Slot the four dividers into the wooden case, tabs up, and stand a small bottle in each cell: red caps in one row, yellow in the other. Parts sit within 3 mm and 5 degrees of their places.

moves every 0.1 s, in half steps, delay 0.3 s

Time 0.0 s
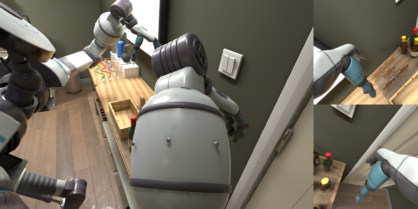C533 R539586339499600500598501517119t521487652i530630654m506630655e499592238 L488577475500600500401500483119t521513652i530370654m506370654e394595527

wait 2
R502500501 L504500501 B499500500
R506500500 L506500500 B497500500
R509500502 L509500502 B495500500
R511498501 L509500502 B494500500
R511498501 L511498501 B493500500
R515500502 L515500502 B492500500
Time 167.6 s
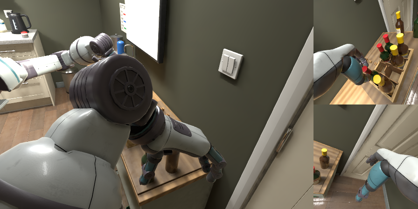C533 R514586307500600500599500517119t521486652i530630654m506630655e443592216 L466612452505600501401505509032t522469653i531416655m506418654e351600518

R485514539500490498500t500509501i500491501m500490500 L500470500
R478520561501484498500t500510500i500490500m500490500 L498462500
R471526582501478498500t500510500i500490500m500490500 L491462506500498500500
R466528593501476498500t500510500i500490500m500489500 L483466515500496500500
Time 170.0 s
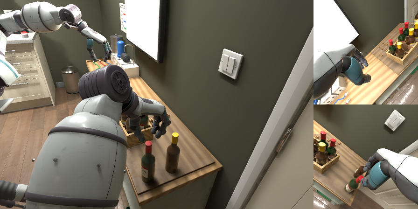C533 R496601355504600503582495557028t522534652i530582654m506584654e457602238 L420586493501600500401501486033t521469653i530416655m506416654e281549502

R500510500
R498522499
R498538499500500498500
R500544500t500503500i500498500m500498500
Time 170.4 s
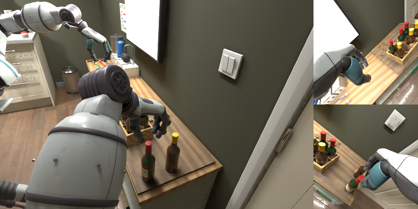C533 R496602355504600503582495557034t521530653i530585654m506586654e457603237 L420586493501600500401501486033t521469653i530416655m506416654e281549502

R500540500t500506500i500496500m500496500
R500532500t500506500i500496500
R500522500t500505500i500496500m500496500
R500512500t500505500i500496500m500496500
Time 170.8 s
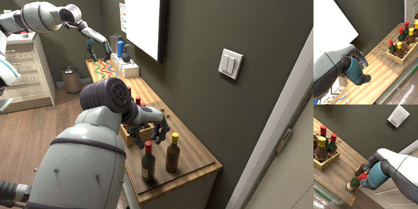C533 R496610354505600503582495557030t521533653i530583654m506584654e454607235 L420586493501600500401501486033t521469653i530416655m506416654e281549502

R500506500t500505500i500496500m500496500
Rt500500499i500495500m500496500
Ri500501500m500496500
Rt500499500i500501500m500496501
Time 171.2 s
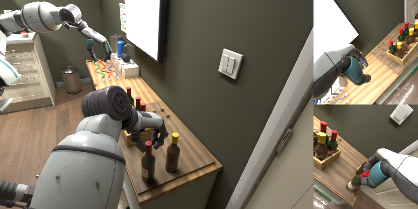C533 R496613354505600503582495557020t522538654i530579655m506579654e454608235 L420586493501600500401501486033t521469653i530416655m506416654e281549502

Rm500496500
Rt500499500m500495500
Rm500494500
Rm500498500
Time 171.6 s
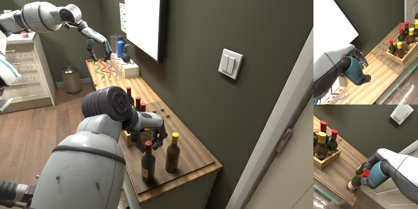C533 R496613354505600503582495557019t521537653i530579655m506574655e454608235 L420586493501600500401501486033t521469653i530416655m506416654e281549502

Rt500506499i500497499m500500499
Rt501509499i500495499
Rm500500499
Rm500498499
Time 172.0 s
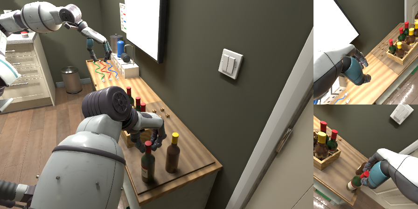C533 R496613354505600503582495557018t521536653i530579655m506570655e454608235 L420586493501600500401501486033t521469653i530416655m506416654e281549502

R498498500t500507498i500494498m500497499
Rt500508498
Ri500493498
Rt501510497i500493498m500497499
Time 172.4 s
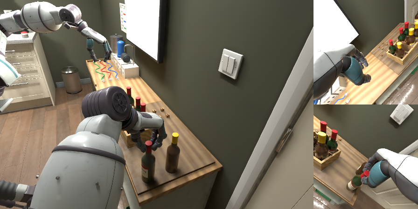C533 R496613354505600503582495557015t522539653i530578655m506571654e454608235 L420586493501600500401501486033t521469653i530416655m506416654e281549502

hold
Ri499492498
R500490502
R500476502t502510498
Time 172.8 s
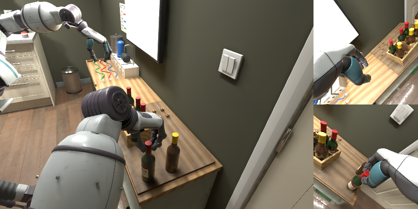C533 R496613354505600503582495557014t521540653i530577654m506570654e454608235 L420586493501600500401501486033t521469653i530416655m506416654e281549502

R496452509500496500500t502511497
R491426523500492500500
R488410542500490500500t502513497i500491497m500497499
R485408557500490500500i500490497
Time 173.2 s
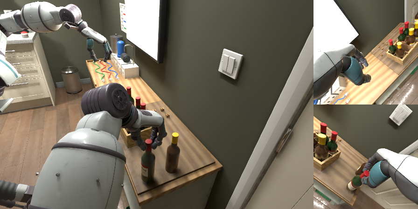C533 R496610355504600503582495557014t521540653i530577655m506570654e454607235 L420586493501600500401501486033t521469653i530416655m506416654e281549502

R482412568500490500500
R479414573500488500500
R478418576500488500500e538452587
R478420578500488500500
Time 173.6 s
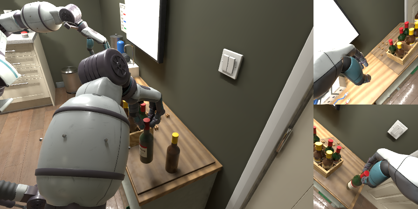C533 R493592364504600503577495563013t521540653i530577655m505570654e461599245 L420586493501600500401501486033t521469653i530416655m506416654e281549502

R479420580500488500500
R479420580500490500500
R477420580502490500500
R477422580502488500500
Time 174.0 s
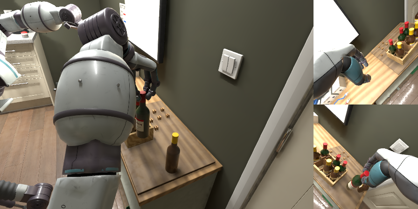C533 R489575381504600503572495570013t521540653i530577655m505570654e470588263 L420586493501600500401501486033t521469653i530416655m506416654e281549503

R475428582502488500500
R472436587502488500500e504452590
R470450594502488500500e499448585
R468466601501488498500e491426564
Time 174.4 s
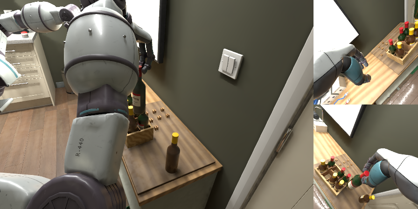C533 R484559398503600503566496575013t521540653i530577655m505570654e474574281 L420586493501600500401501486033t521469653i530416655m506416654e281549503

R469482600501490498500e487418549
R472496596502490500500e488450550
R478528584502488501500
R485564570502486500500
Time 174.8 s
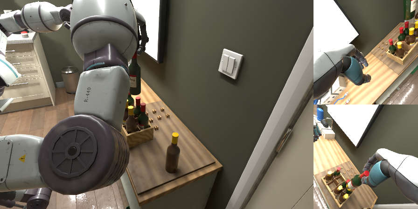C533 R477550421503600503558496581013t521540653i530577655m505570654e472557301 L420586493501600500401501486033t521469653i530416655m506416654e281549503

R492588549502486500500
R493598531502486500500
R495592514502488500500
R497580505502490501500
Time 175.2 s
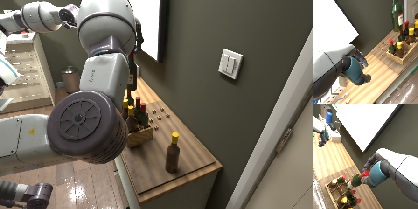C533 R473558435503600503551496586013t521540653i530577655m505570654e472557310 L420586494501600500401501486033t521469653i530416655m506416654e281549503

R499558502502494501500
R500542502502496500500
R498524500
R498514499500498500500
